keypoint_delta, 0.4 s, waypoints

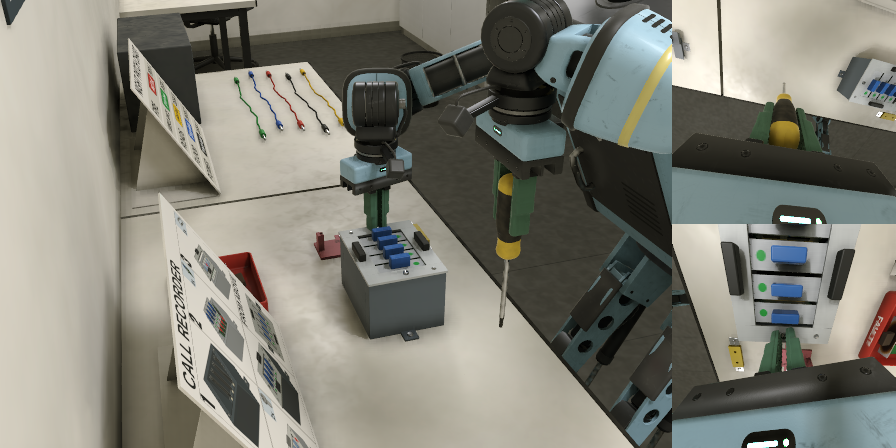R 47 585 1076, 0 100 -1, -86 -1 -51, 8. L 183 390 721, 1 100 0, -26 0 97, 29. Base. Camera 702, -2 48 88, 100 4 0

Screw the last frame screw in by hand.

R499500500498500497506500503 L500500500508499472493499528 B500500500
